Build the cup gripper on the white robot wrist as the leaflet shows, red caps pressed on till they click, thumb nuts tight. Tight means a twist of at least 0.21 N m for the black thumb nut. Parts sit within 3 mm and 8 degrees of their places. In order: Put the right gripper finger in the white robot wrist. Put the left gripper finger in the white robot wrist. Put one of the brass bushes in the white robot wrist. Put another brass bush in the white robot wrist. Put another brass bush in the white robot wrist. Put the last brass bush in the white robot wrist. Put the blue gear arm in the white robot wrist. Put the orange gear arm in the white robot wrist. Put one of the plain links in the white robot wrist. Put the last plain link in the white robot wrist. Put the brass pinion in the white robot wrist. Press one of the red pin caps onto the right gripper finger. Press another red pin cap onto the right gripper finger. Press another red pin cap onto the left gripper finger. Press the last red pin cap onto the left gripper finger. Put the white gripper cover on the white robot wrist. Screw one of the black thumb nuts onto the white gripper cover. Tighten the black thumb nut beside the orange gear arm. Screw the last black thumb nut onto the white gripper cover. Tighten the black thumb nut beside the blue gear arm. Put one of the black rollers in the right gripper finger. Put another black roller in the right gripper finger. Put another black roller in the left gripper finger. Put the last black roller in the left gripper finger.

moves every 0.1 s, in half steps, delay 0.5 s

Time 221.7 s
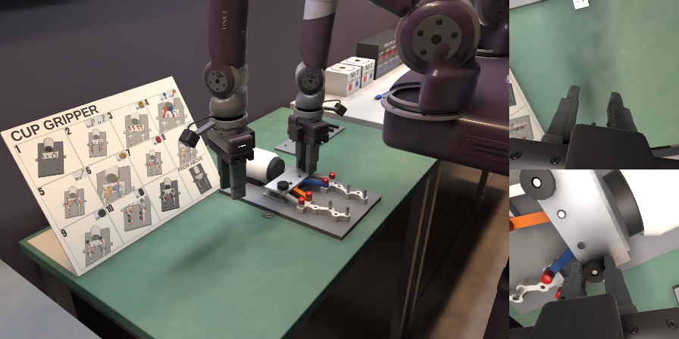C528 R526632495500600500460500592025e543506493 L483614440500600500551500414036e499488435

R506496498498610500500
R506496498498610500500
R506496498498610502500
R506496498498610502500
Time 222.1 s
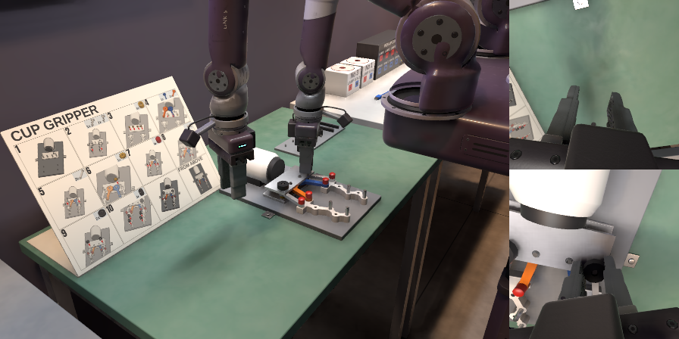C528 R526632495500600500541500591025e543506493 L483614440500600500551500414036e499489435

R504496496498610500500
R504496496498608500500
R504496496498608502500
R504496498500610500500
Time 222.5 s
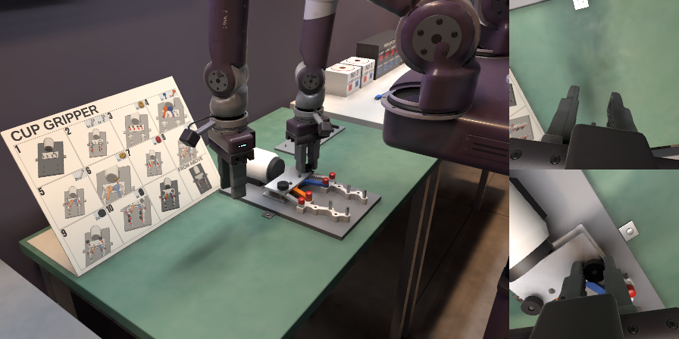C528 R526632495500600500595500530025e543506493 L483614440500600500551500414036e499488435

R502496498500610500500
R502496498498610500500
R502496498498602502510
R502496498500564502509
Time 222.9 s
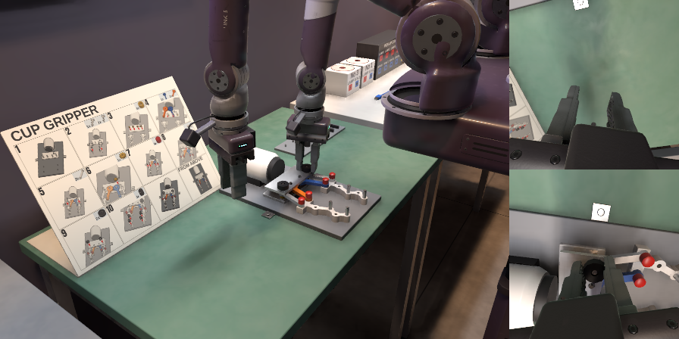C528 R526632495500600500587500450025e544506494 L483614440500600500551500414036e499488435

R502496498500522500500
hold
R504500500498492500500
R504500502500454500500
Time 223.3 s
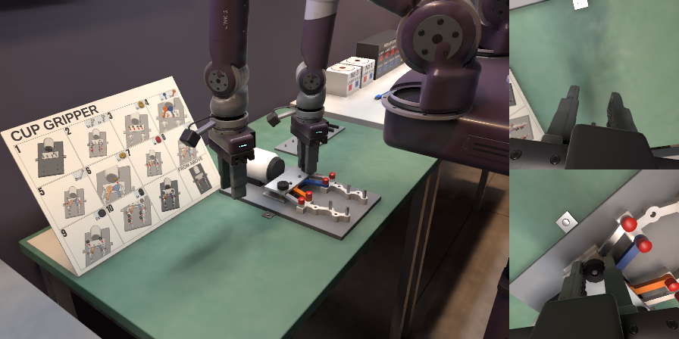C528 R527632495500600500523500403035e544507493 L483614440500600500551500414036e499489435

R504498502500414500500
R502498500500396500500
R502498500500394500500
R504498500500392500500
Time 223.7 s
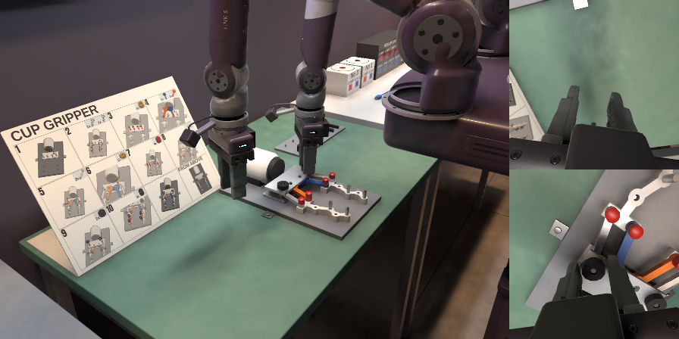C528 R526632495500600500516500401034e544506493 L483614440500600500551500414036e499489435

R504498500500392500500
R502498500500394502500
R502498500500394502500
R502498500502392500500
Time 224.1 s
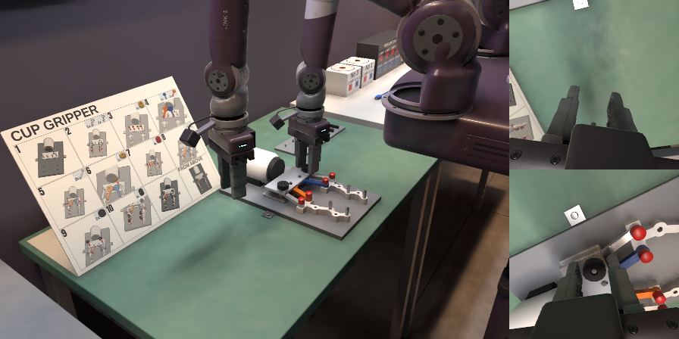C528 R526632495500600500577500436034e544506493 L483614440500600500551500414036e499489435

R502498500502392500500
R504498500500394500500
R504500500500394500500
R502500500502394500500
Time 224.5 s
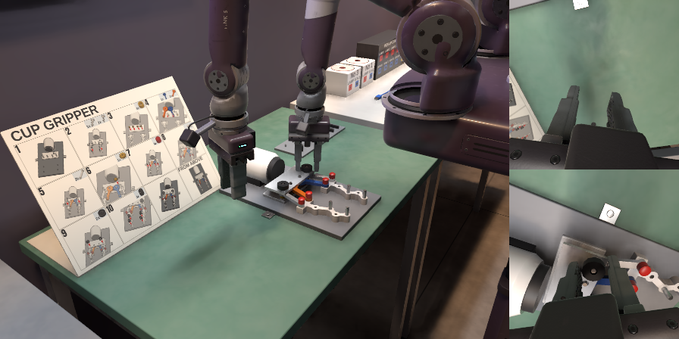C528 R527632495500600499599500512034e544506494 L483614440500600500551500414036e499489435

R502498500502392500500
R502498500500392500500
R504498500500394500500
R504498500502394500500
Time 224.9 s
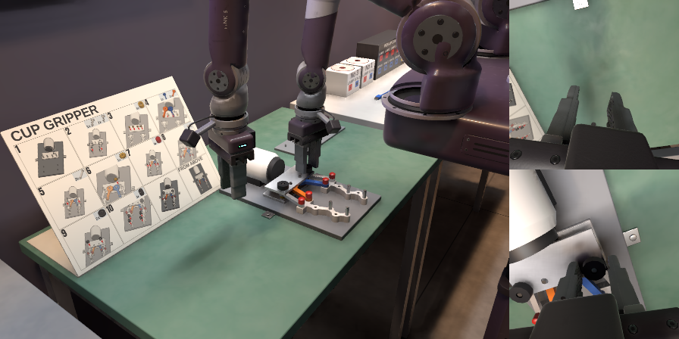C528 R527632495500600500567500574034e544506494 L483614440500600500551500414036e499489435

R502498500502392500500e492498500 Le500500498
R502498500500392500500
R504500502500394500500
R504498502502394500500
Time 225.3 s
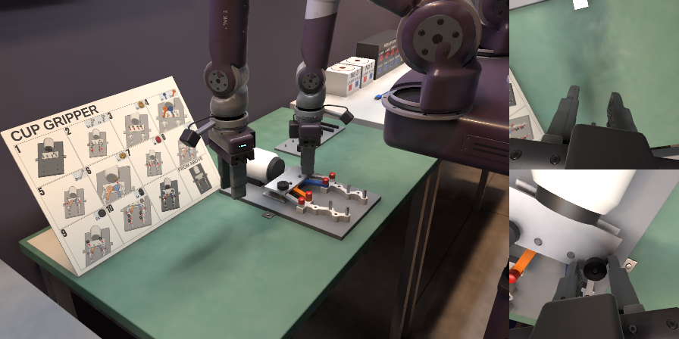C528 R527632495500600500481500598034e544507494 L483614440500600500551500414036e499489435

R504498500502392500500
R502498500500392500500
R502498500500394500500
R502498500500394502500
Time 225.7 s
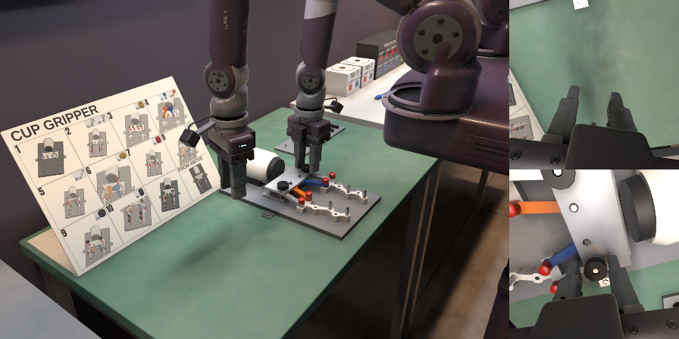C528 R526632495500600500416501554034e543506494 L483614440500600500551500414036e499489435

R502498500500400502500
R504498500502438500500
hold
R502500500500498500500
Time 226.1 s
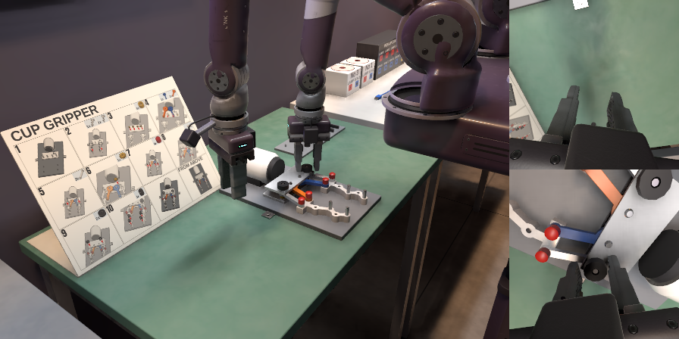C528 R527632495501600500403501475034e543506493 L483614440500600500551500414036e499489435

R502500500498500500466
hold
hold
hold
